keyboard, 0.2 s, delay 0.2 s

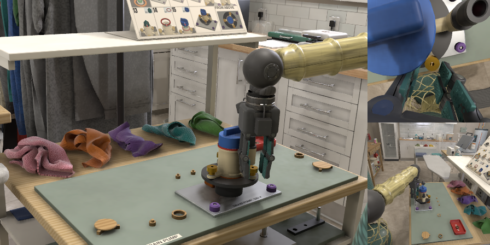R 178 428 1045, 0 100 0, 99 0 12, 33. Camera 533, 1 30 95, 100 -3 0

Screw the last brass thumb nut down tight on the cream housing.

> d6 w4 q22 z6
